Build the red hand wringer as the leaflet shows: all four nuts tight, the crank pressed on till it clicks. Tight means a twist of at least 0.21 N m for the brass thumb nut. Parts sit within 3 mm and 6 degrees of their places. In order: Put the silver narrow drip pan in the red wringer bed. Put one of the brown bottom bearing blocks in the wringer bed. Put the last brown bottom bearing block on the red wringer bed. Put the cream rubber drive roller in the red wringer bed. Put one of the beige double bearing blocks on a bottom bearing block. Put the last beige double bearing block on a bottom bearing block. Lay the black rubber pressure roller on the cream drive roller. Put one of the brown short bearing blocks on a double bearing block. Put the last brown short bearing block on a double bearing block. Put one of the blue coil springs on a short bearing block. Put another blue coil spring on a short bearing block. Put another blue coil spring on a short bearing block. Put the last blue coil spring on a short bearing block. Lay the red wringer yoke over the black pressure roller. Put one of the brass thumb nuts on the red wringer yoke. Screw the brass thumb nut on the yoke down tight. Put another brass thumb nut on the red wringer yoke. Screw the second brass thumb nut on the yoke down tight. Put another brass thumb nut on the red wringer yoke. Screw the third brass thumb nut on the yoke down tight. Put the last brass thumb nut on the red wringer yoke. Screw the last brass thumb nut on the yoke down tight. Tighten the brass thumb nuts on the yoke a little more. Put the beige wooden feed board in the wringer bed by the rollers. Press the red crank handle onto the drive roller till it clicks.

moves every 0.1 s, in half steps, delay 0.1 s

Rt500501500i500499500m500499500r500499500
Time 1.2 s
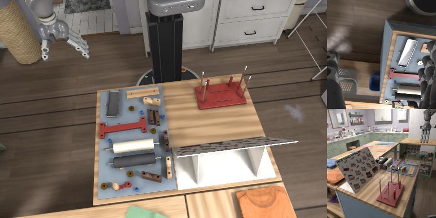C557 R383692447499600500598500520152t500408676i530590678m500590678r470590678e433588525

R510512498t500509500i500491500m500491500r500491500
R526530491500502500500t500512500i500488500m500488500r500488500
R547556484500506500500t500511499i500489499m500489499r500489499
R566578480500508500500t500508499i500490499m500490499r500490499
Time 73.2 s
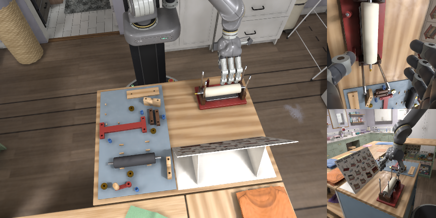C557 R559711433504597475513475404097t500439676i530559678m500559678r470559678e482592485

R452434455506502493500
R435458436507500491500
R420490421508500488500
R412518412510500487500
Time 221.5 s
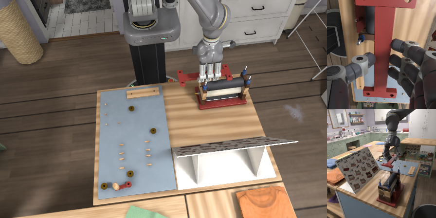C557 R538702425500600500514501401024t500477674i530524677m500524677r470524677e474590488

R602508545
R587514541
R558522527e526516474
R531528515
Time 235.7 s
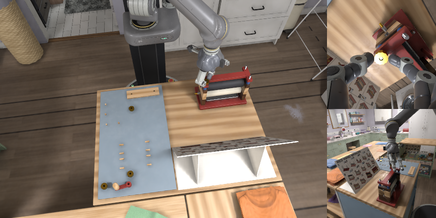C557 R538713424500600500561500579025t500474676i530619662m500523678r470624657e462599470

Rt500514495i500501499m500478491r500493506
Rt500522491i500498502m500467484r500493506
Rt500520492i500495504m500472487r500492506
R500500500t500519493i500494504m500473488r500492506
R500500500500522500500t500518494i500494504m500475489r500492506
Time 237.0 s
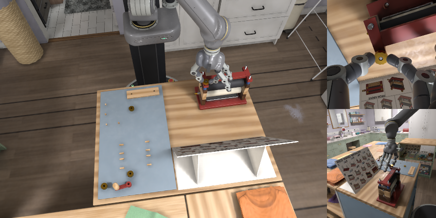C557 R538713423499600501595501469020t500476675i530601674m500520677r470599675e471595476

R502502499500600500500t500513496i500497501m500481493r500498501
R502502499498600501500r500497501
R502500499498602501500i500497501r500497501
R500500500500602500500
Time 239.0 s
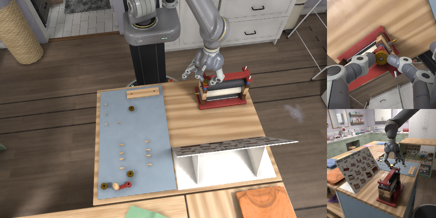C557 R537713424500600499414501550021t500477675i530594676m500520677r470594676e483592488

Rt500499500m500501500
Rt500498500m500502500
Rt500497500m500503500
Rt500496500m500503500
hold
Rt500498500i500510495m500503500r500510495
R500498500500496500500i500517491r500517491
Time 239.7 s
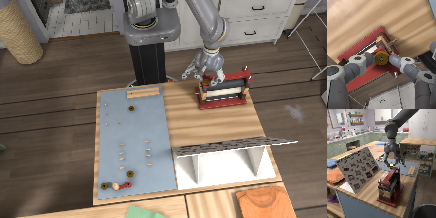C557 R537714424500600500413500550029t500472675i530594676m500525678r470594676e483592487

R500498500500466500500t500499500i500517490r500517491
R500500500500426500500i500516489r500516489
R499500498500406500500i500514490r500514489
R502498499502402499500i500510492r500511491e485504485
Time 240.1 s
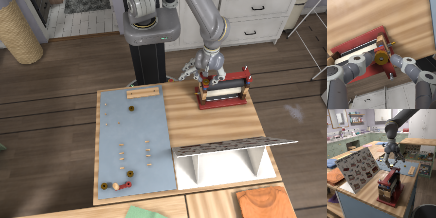C557 R537713424500600500403500523033t500471675i530613666m500527678r470613666e483592487

R500498500502402499500i500506495
R499500498500402500500
R500502500500402500500r500502499
R500500500500404500500
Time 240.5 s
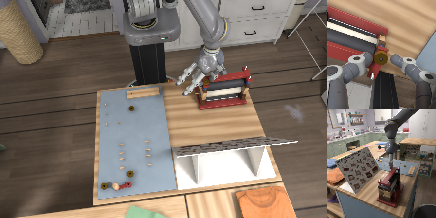C557 R537713424500600500419500441033t500471675i530620661m500527678r470624657e479593484

R500500500500402500500
R500500500502400499500
R500500500502398499500
R500500500500398500500e482504484
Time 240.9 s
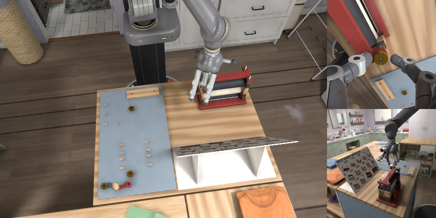C557 R537713423500600501474501404033t500471675i530621661m500527678r470625657e477593482

R500500500500398500500
R500500500500398500500
R501502502500398500500
R501500502500398500500
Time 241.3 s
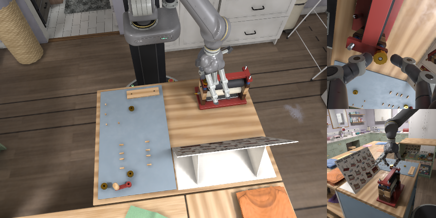C557 R538713423500600501551501414033t500471675i530621661m500527678r470625657e474594479

R500500500502398499500
R500500500502398499500
R500500500500398500500
R501500502500398500500e478510479
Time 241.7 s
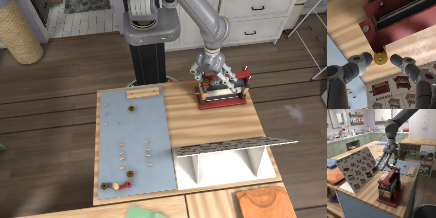C557 R538713423500600501597500477033t500471675i530621661m500527678r470625657e470595476

R501500502500398500500
R499500498500400500500
R497500499500398500500
R498500501500398500500
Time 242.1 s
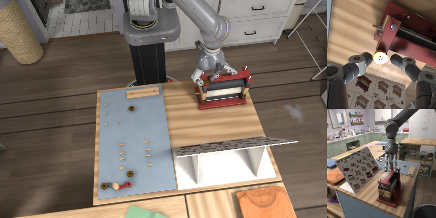C557 R539713424499600500585500553033t500471675i530621661m500527678r470625657e465597471

R499500503500398500500e474516474
R501500502500398500500
R499500498500398500500
R499500498500408500500
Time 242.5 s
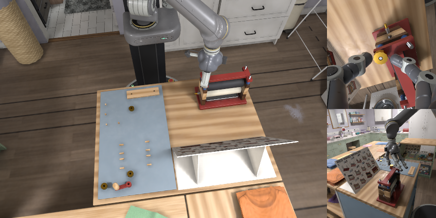C557 R538713424500600500520500598033t500471675i530621661m500527678r470625657e460601466

R500500500500448500500
R500500500500484500500
hold
hold
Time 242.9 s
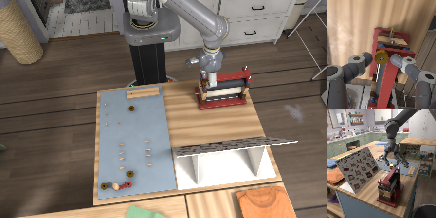C557 R538713424500600500476500597033t500471675i530621661m500527678r470625657e457603463

Rt500504500i500504496m500496500
hold
Rm500496500
Rt500504500m500496500
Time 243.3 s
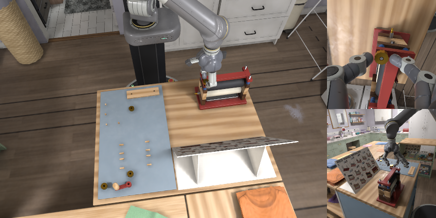C557 R538713424500600500477500597028t500473675i530620661m500525678r470625657e457603463

Rt500506499i500503497m500489497r500498501
Rt500515495i500500499m500476491r500495504
R500500500500510500500t500522490i500496503m500466483r500493506
R500500500500550500500t500520492i500495504m500470486r500492506
R501500502500586500500t500518493i500495503m500473488r500492506
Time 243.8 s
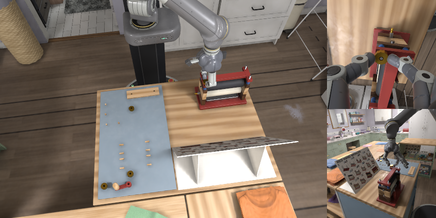C557 R538713424500600500480500598021t500477675i530615665m500521677r470621660e457603464

R500498500500600500500t500516494i500497502m500474489r500492506
R501498502500604500500i500498501m500475490r500492505
R501498502500604500500r500492505
R503500501500602500500t500515495m500476490r500492505e519490518
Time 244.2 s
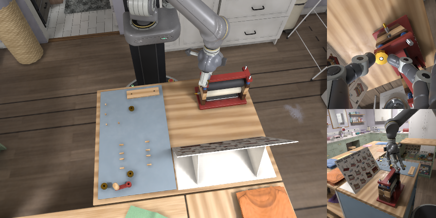C557 R538713424499600500551500586021t500477675i530606672m500521677r470611668e463599469

R503500501500602500500i500504498r500492505
R503498501500602500500t500515495m500478491r500492505
R503498501500602500500t500514495m500479492r500494503
R502498499500602500500i500501499m500480492
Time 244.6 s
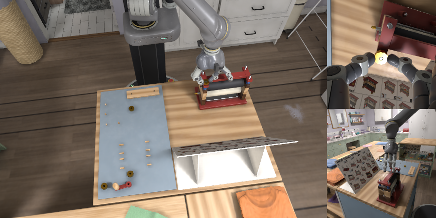C557 R538713423499600500597501524021t500476675i530606671m500520677r470601674e467596473

R502500499499602498500t500514495i500499501m500481492
R502498499499602498500t500513496i500497502m500482493r500498501
R500498500500602500500r500497501
R500500500500602500500t500512496i500499500
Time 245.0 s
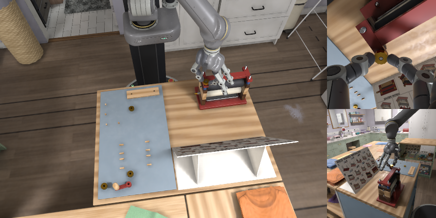C557 R538713423500600501585501447021t500476675i530607671m500520677r470597675e472594478

R500498500500602500500i500501499m500483494e511496510
R501498502500602500500i500499500m500484494
R501500502500604500500i500496502
R500500500500604500500t500511496m500484494
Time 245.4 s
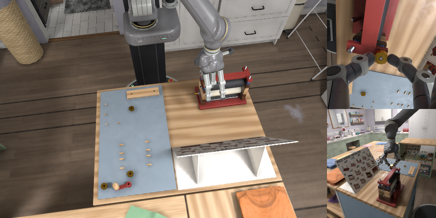C557 R537713423500600501521501402021t500476676i530605672m500521678r470594676e475593480

R500498500500602500500i500495502m500485495
R500498500498600501500t500510497i500496502
R500500500498598501500i500496502
R500500500500598500500i500496502m500485495
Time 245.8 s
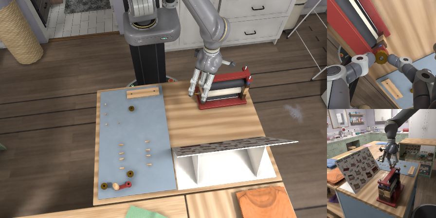C557 R537713424500600501445501417022t500476675i530599674m500521678r470594676e478593483

R500500500500598500500t500509497i500497501m500486495
R500500500498598501500t500508497m500487495
R500500500498596501500i500499500e505498507
R500500500500596500500t500507498i500499500m500488496
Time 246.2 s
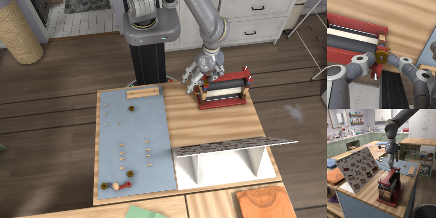C557 R537713424501600500402501478022t500476675i530595676m500521678r470594676e481592486

R498500501500598500500m500487495
R498498501500580500500t500508497m500486495
R498500501500540500500t500509497
Rm500487495
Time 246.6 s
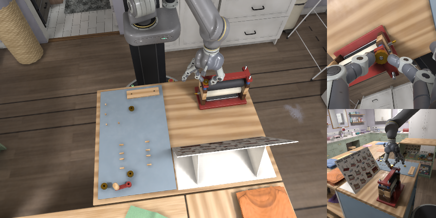C557 R537713424501600500413501549022t500476676i530594676m500521678r470594676e483592487

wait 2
Rt500505499m500493498
Rt500501500m500499500
Rt500499500m500501500
R500500500t500497500m500503500
Rt500496500m500504500
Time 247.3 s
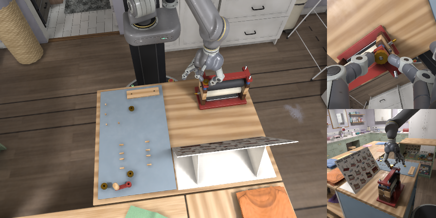C557 R537713424501600500413501550025t500474676i530594676m500522678r470594676e483592487

Rm500504500
Ri500504498r500504498
Ri500515492m500502500r500516492
Ri500517491r500520489
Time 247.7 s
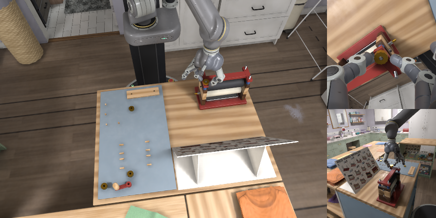C557 R537713424501600500413501550032t500471676i530596675m500527678r470596675e483592487

Rt500499500i500520488r500519488
R500500500500480500500i500516489r500514490
R500500500500440500500i500512491r500510492
R500500500500412500500r500507494
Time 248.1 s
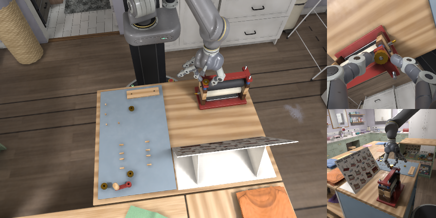C557 R537713424501600500408501538034t500470676i530620661m500527678r470620661e483592487

R499498498500404500500i500503497
R501498497500402500500r500504497
R502500499500402500500i500501499
R500500500500402500500i500504496r500502498
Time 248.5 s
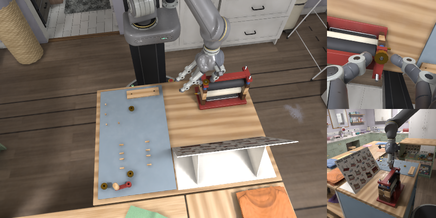C557 R537713424500600500406500465034t500470676i530621660m500527678r470623658e481592485

R500500500500400500500e483502486
R500500500502400499500i500504496
R499500498502398499500i500503497
R500500500500398500500
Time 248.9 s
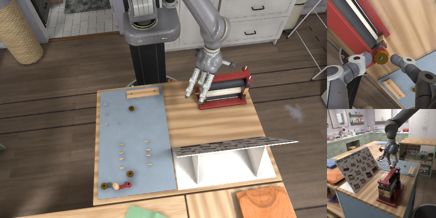C557 R537713423500600501458501409034t500470676i530622660m500527678r470625656e478593482

R500498500500398500500i500503497
R500500500500398500500
R500500500500398500500
R501500502500398500500i500503497
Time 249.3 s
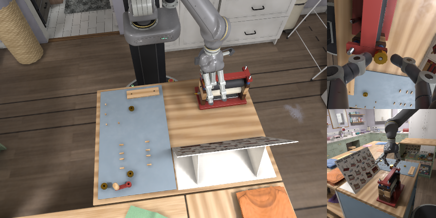C557 R538713423500600500537500407034t500470676i530621660m500527678r470625657e475593480

R501500502502400499500
R501500502502398499500e479508481
R501500502500398500500i500503497
R500500500500398500500
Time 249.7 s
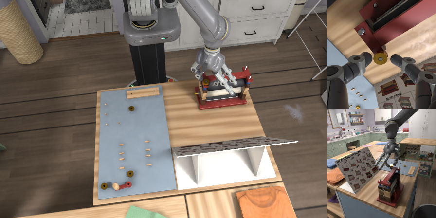C557 R538713423500600501592500461034t500470676i530620661m500527678r470625657e471594477

R500500500500398500500i500503497
R499500498500398500500i500503497
R498500501500398500500i500506494e476512475
R501500502500398500500
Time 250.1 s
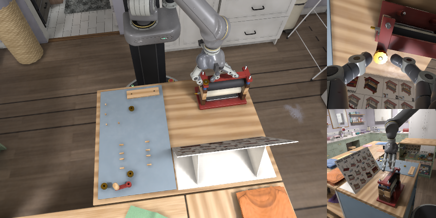C557 R539713424499600500592500539034t500470676i530618663m500527678r470625657e467596473

R501500502500398500500
R500500500500398500500
R498502501500398500500
R497502499500398500500
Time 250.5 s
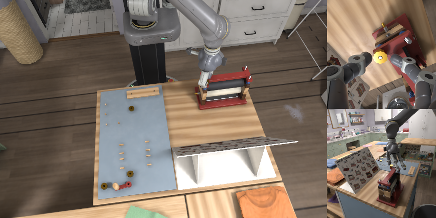C557 R539713424500600500536500593034t500470676i530619662m500527678r470625657e462599468

R500500500500402500500
R500500500500434500500
R500500500500476500500
hold
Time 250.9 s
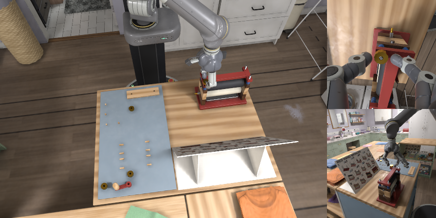C557 R538713424500600500477500597034t500470676i530619662m500527678r470625657e458602464

hold
Rt500503500m500497500
Rt500506500m500494500
hold
